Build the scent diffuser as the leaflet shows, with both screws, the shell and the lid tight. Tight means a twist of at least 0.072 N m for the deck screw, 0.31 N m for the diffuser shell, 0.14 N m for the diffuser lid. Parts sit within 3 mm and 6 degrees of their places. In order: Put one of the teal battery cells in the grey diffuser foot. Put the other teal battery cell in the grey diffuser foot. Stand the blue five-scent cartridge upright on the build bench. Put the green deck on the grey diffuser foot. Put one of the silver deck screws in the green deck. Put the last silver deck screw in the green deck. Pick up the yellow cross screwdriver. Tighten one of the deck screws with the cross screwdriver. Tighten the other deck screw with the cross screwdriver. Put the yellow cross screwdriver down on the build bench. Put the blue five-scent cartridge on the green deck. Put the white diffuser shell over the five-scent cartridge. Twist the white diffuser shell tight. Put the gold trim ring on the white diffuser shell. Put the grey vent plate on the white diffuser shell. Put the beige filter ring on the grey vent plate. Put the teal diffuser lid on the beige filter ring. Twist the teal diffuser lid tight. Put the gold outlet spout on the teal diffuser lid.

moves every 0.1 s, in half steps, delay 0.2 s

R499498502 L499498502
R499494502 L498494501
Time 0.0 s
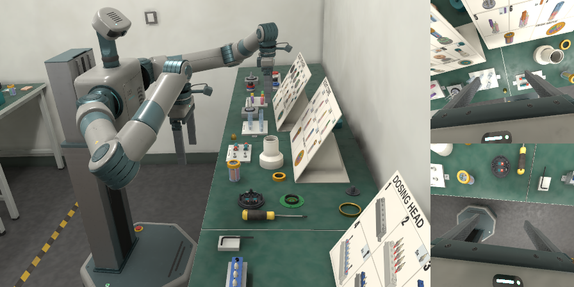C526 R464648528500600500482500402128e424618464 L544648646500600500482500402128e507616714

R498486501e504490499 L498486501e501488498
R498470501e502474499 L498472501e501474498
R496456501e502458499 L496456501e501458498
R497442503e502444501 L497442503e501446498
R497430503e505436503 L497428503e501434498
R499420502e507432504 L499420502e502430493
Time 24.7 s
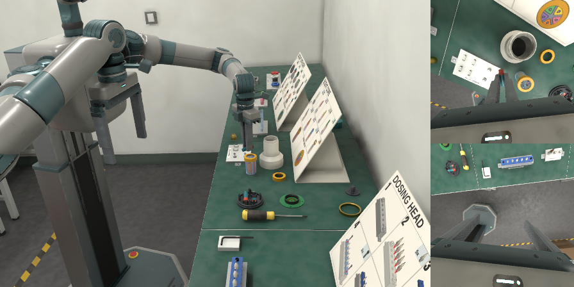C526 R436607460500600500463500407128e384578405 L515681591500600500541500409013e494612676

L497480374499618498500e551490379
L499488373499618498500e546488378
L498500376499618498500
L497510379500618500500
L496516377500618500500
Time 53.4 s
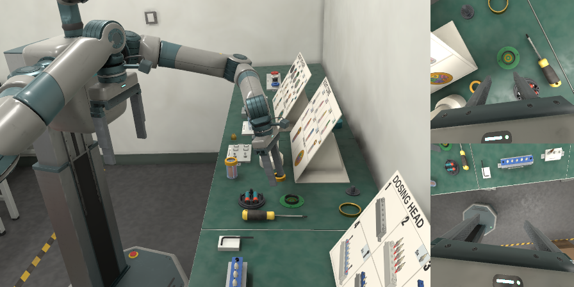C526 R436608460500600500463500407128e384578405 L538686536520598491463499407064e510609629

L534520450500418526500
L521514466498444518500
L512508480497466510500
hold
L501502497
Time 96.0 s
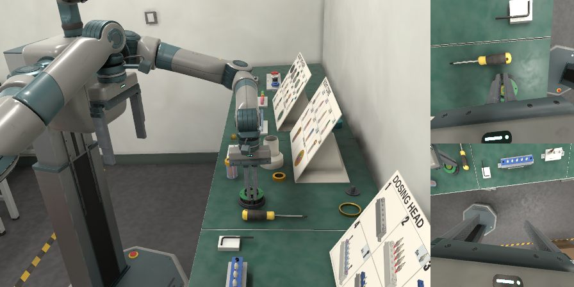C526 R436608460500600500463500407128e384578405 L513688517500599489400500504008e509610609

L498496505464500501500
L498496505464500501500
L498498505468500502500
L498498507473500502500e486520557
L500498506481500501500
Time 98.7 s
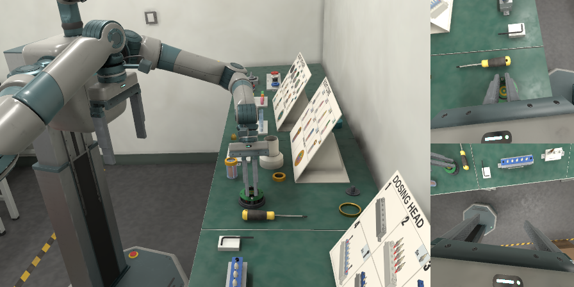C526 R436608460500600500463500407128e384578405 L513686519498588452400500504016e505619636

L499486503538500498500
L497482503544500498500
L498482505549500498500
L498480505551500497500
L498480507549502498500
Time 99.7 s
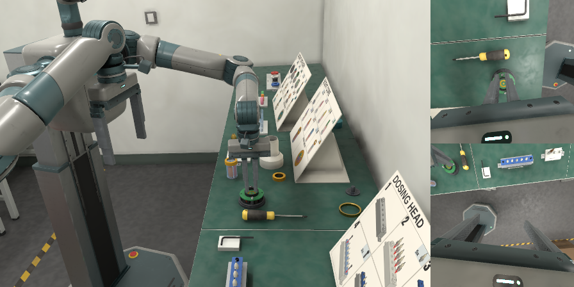C526 R436608460500600500463500407128e384578405 L513681519500600498400500504016e510605607

hold
hold
R504504505500500500460 L500494511
R513512512500498500460e512498502 L500490522e502500506
R537532522500496500460e526494505 L506478547e510482541
R559552535500494500462e542488509 L507466572e511484534
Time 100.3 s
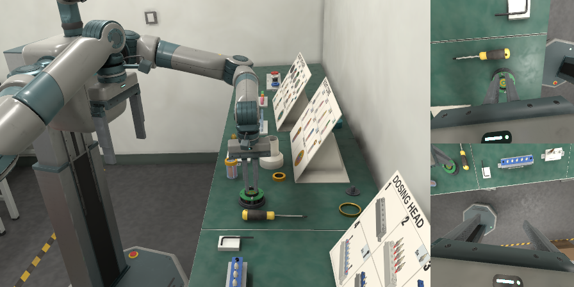C526 R436608460500600500463500407108e384578405 L513681520500600500400500504016e510604605

R580568544500494500500e557484514 L510454601e517468597
R591578550499492498500e571482521 L507448620
R597584550499492498500e581496526 L508444630
R600586553499490498500e592514532 L507442633
R603588554499490498500e599536538 L510440629e495474586
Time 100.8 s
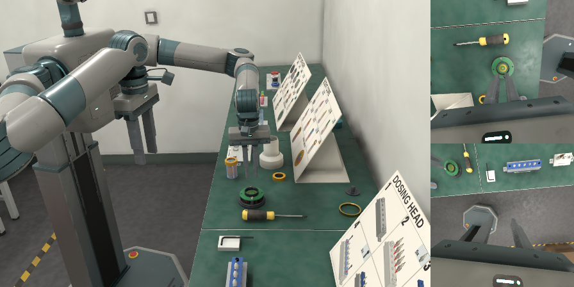C526 R448618466499600500466500406050e393575407 L515675534501600500400501504016e512600619

R606592555499490498500e602548546 L513442624e488466617
R606596557501490497500 L511450610e485468603
R606596557501490497500 L508460591
R605598558500490496500 L503474561
R602600556499490496500 L501484534
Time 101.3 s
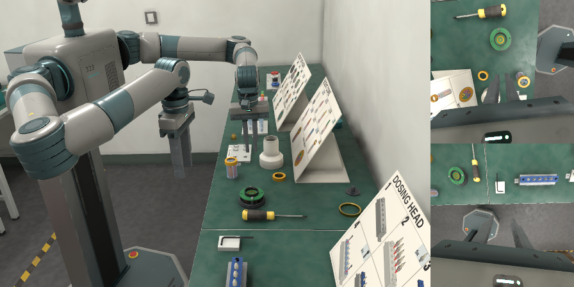C526 R468636476498600500473500404050e412581415 L517664559501600500400501504016e511593644

R603600554499490496500 L500490515
R606598550499490498500
R607594548499490498500
R608592550501490497500
R606590551500492496500
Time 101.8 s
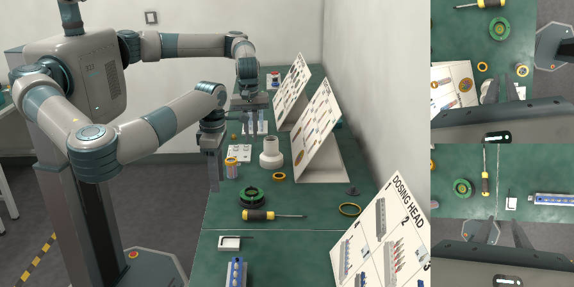C526 R490656487499600500480500402050e430592428 L518660567500600500400500504016e510591651

R605590553500492496500
R604588551499492496500
R600586546499490498500
R586572539
R569558528501494497500
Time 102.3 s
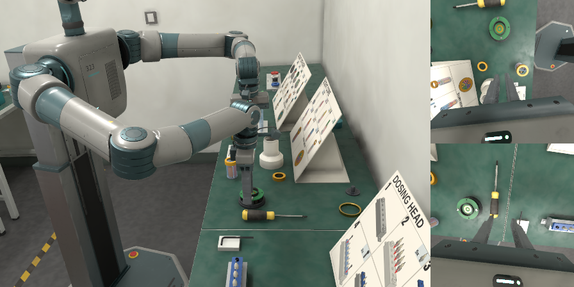C526 R511674497499600500486500401050e445601445 L518660567500600500400500504016e510590651

R546536518500496496500
R527520509
hold
L497498499
hold
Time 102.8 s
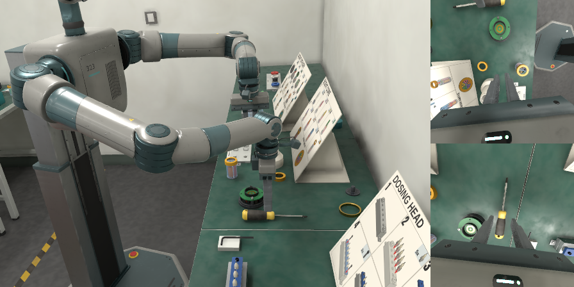C526 R525686503499600500490500401050e453606458 L518660567500600500400500504016e510590651

R498500501
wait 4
R496496500 L497498497
L496498495
hold
hold
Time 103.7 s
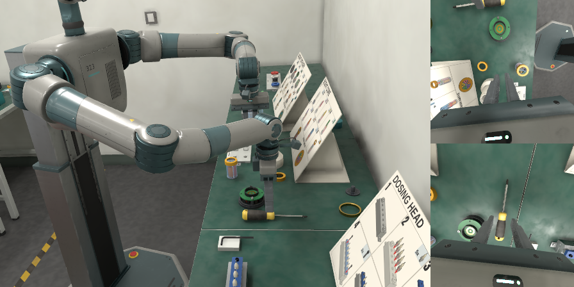C526 R525686503500600500490500401050e453606459 L518660567500600500400500504016e510591651

hold
hold
R497504499
R500514500500498500500
R502532499
R502548499
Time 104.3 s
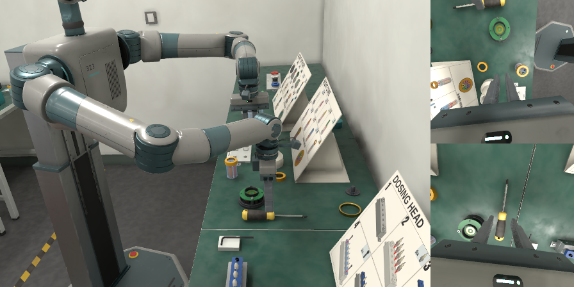C526 R525686503500600500490500401050e453606459 L518660566500600500400500504016e510591651

R500554500
R497552499
R497536499
R497522499
hold
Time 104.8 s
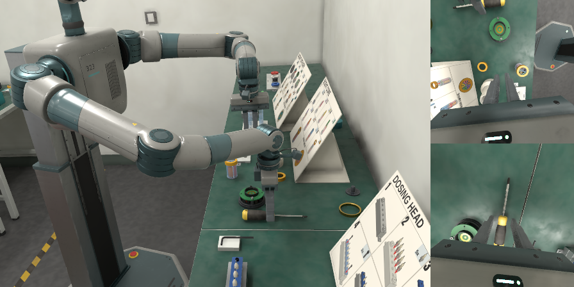C526 R526697503500600500491500400050e453612462 L518660566500600500400500504016e510591651

hold
R497498499
R497498499500500500460
R497498499500500500460
R497498499500500500460
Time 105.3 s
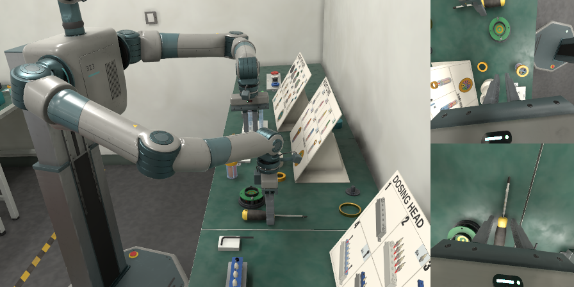C526 R526698503500600500491500400050e453612462 L518660566500600500400500504016e510591651

R497498499500500500490
R497496499500500500490
R498492501500500500490
R498486501
R498472501
R498464501
R498464501
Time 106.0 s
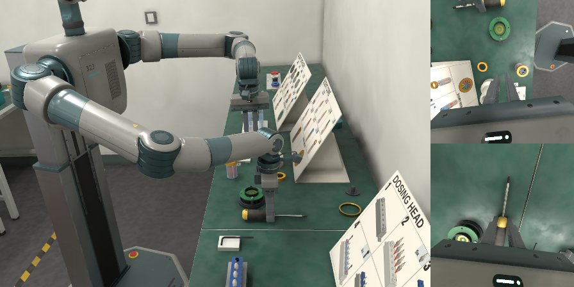C526 R526697503500600500491500400026e453612462 L518660566500600500400500504016e510591651

R497472499
hold
hold
hold
hold
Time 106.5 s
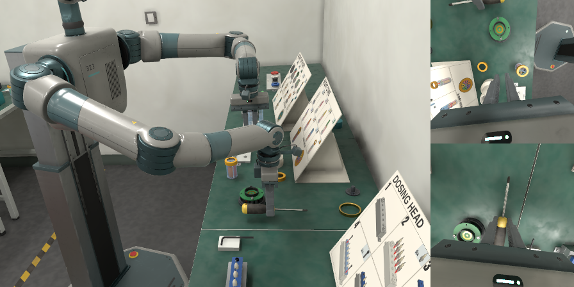C526 R526692503500600500491500400026e453609461 L518660566500600500400500504016e510591651

R494494502501504504500
R491490504502512510500
R480478510505530524500
R471466514508550538500 L497496499500500500534
R462452524515568550500 L496492495500496500500
R459444531525580559500 L495482487500490500500
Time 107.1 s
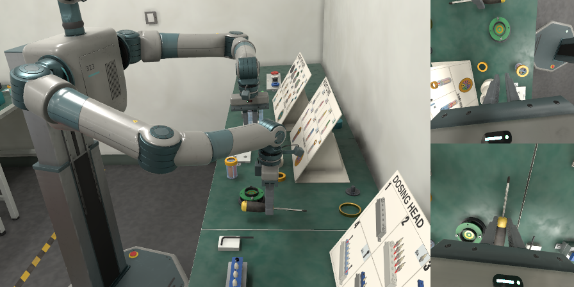C526 R525691504495600501485500401026e454609463 L518660566500600500400500504016e510591651

R459438538535588561500 L494464468500478500500
R462434541544590558500 L492444447500464500500
R464432540551592553500 L488422427500452500500
R467430541557592546500 L485404413500442500500
R474430538565592539500 L482394406500436500500e519444400
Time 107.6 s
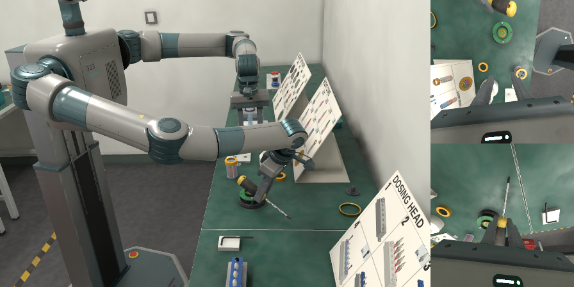C526 R518681510466589530435501424026e458608470 L517656563500600500400500494050e511589647

R482428537570592530500 L481392404500432500500e515438397
R489424532575592520500 L482394402500430500500
R495420530576594513500 L484402399500428500500
R497418525576594502500 L485420392500422500500
R497418519575590494500 L488440389500420500500
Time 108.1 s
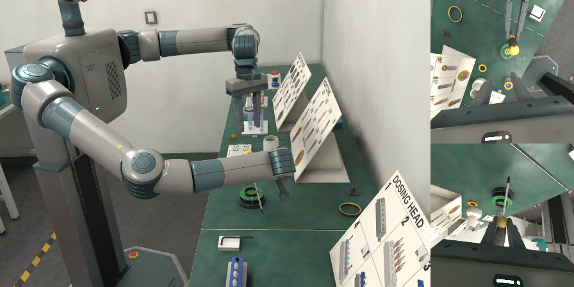C526 R514668518483557581402501478026e441623452 L515636544500600500412500452050e514578629

R497428508562576488500 L491462400500428500500
R496442501549560487500 L492480419500442500500
R498460501532540489500 L495490448499462498500
R499476503519524493500 L498496473499478498500
R500486504509512494500 L498498490
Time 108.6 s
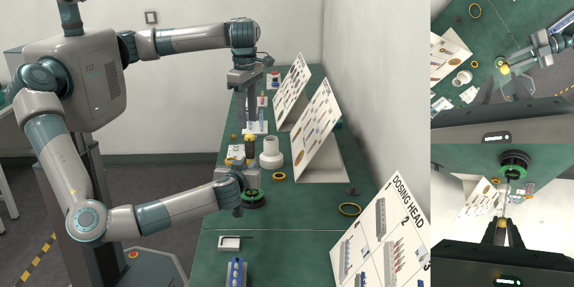C526 R514654521534515593406500535026e408646441 L513625524499600501446500416050e513571608

hold
hold
hold
hold
hold
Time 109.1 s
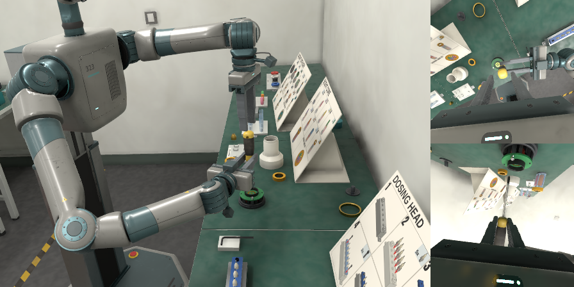C526 R514651522545506589411500545026e401651442 L513625520500600501455501411050e513570603

L499498503
R498498505 L500498504
L500498506
R500498504
hold
R499498503
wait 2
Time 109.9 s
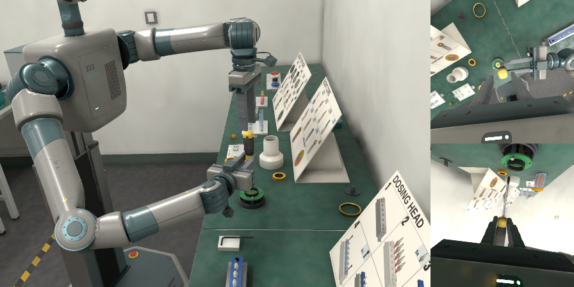C526 R514651522545506589411500545026e401651442 L513625520500600500455500411050e513570604

L498504501
L498514501
L500532500
L500550500498498501500e501528504
R499498503 L499568503
L497578503
L498574505500500500500
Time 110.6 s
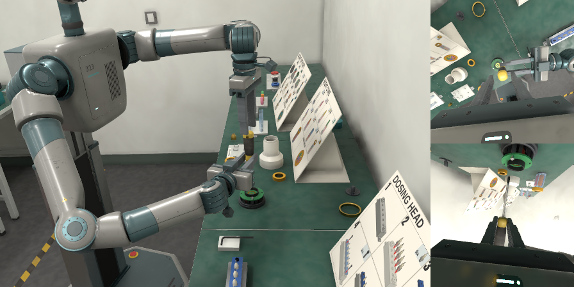C526 R514651522545506589411500545026e401651442 L513629520500600500455500411050e513573604

L498562505
L497544503
L498524501
L498510501
hold
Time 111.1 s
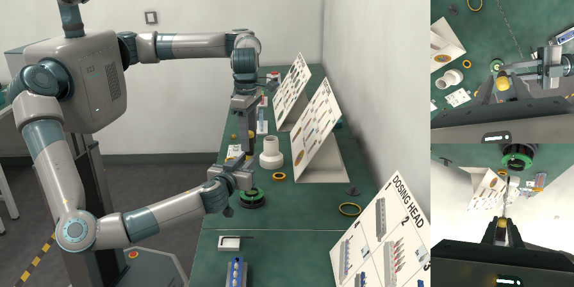C526 R514651522545506589411500545026e401652441 L513643520500600500455500411050e513581605

hold
L499498503500500500460
L499498503500500500460
L499498503500500500460
L499498503500500500471
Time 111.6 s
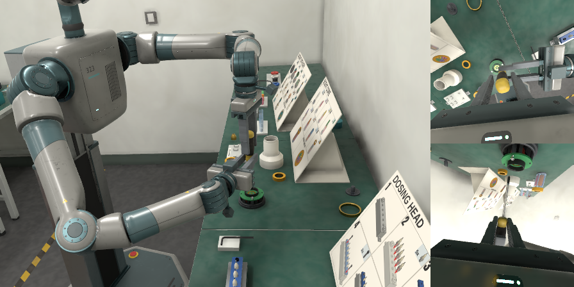C526 R514651522545506589411500545026e401652441 L513644520500600500455500411050e513581605

hold
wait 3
R498498501500500500540
R498498501500500500540
R498498501500500500540
R499498503500500500514
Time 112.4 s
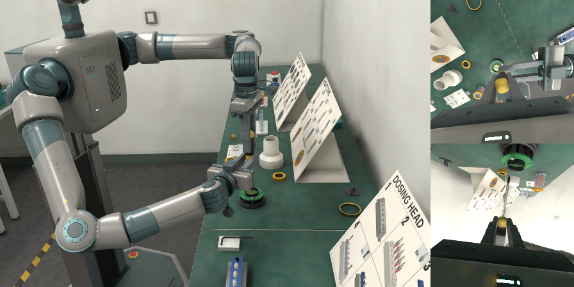C526 R514651522545506589411500545041e401652441 L513644520500600500455500411029e513582605

hold
R497498503
R497502503500500500540
R497510503498500501540
R497528508493500503524
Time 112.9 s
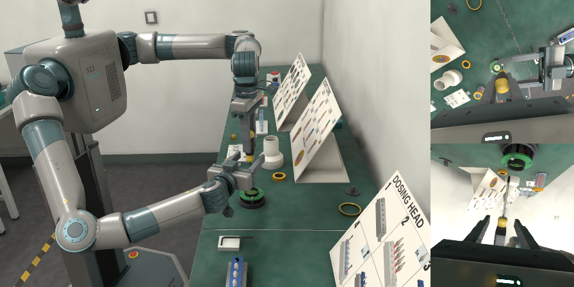C526 R514651522545506589411500545084e401652441 L513644520500600500455500411029e513582605

R498552516485500506500
R500576522478500511500
R501594525475500512500
R503606525471502514500
R501612525469500514500
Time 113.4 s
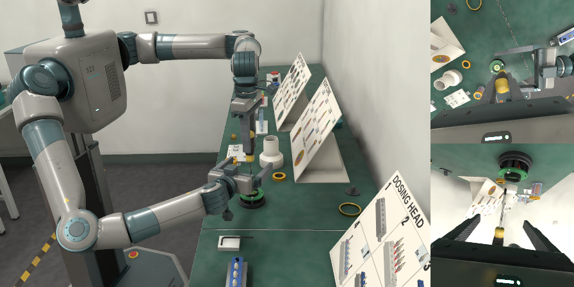C526 R514660524544514589410500545124e402652441 L513644520500600500455500411029e513582605

R500612528469500514500
R500610528471500514500
R499602524475500512500
R499590520478502511500
R500572511
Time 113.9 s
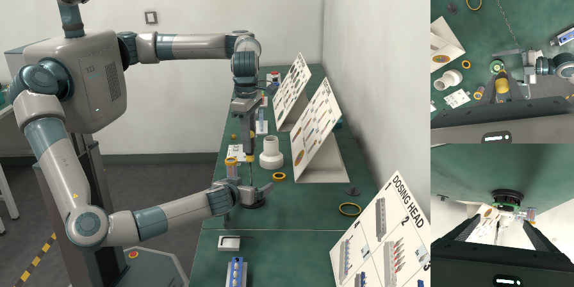C526 R515682529542535584410500544124e406650443 L513644520500600500455500411029e513581605

R498552507491500506500
R496534501
R496520500
hold
hold
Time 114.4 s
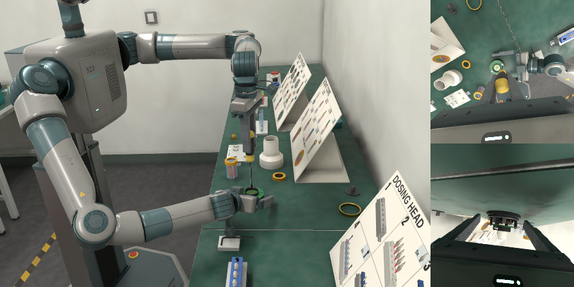C526 R515695531540543581411500545124e409651446 L513644520500600500455500411029e513581605

hold
hold
R496498500 L498498501500484500500
R495496498 L498498501499464498500
L497498499499430498500
R496496500499500498460 L495498498500402500500e499502496
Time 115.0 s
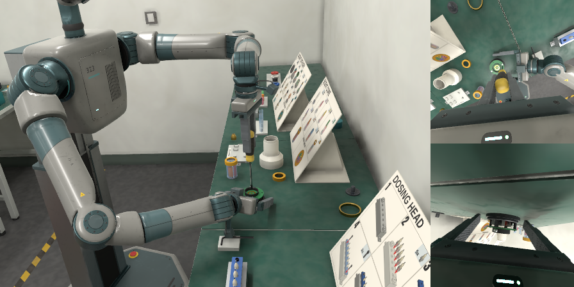C526 R514696531540544580411500545124e409652446 L513644520500600500462500408029e513582605

R496498501497500499460 L496498500500382500500e499500496
R498498501498500501460e503496503 L497498499500372500500e499500496
R499500503500500500490e504502500 L497504499500366500500e499508496
R499500503500500500490e504504500 L497510499500366500500e499514496
R499500503500500500490 L497522499499368498500e499520496
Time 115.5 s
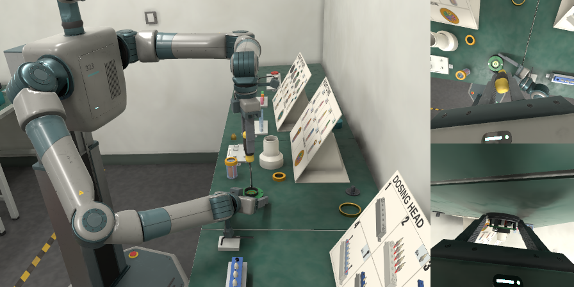C526 R514696530540544580411500545091e408650446 L513644520500600500528500404029e513581604

L496534500499376498500e498528494
L496536501500404500500e497528499
L498526501500436500500
L501518502500466500500
L499516503
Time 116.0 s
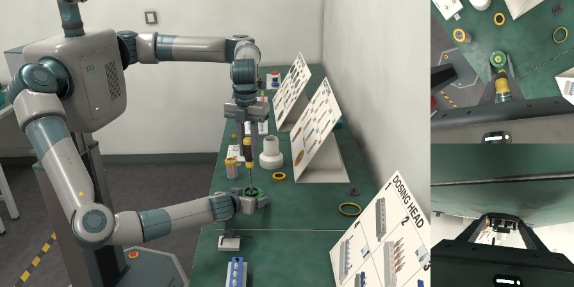C526 R514696530540544580411500545091e409651446 L512650519500600500590500456029e513585604

L499514503
L499512503500506500500
L499508503500546500500
L499504503498592501500
L499502503498628501500
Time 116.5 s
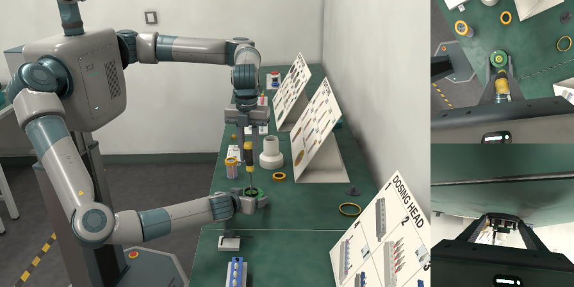C526 R514696530540544580411500545091e408651446 L513653519500600501593500463029e513588604

L499502503498646501500e501492504
L499502503498652501500e501490504
L499502503498654501500e501492504
L498502501498656501500e501496502
L498504501498656501500e501498502
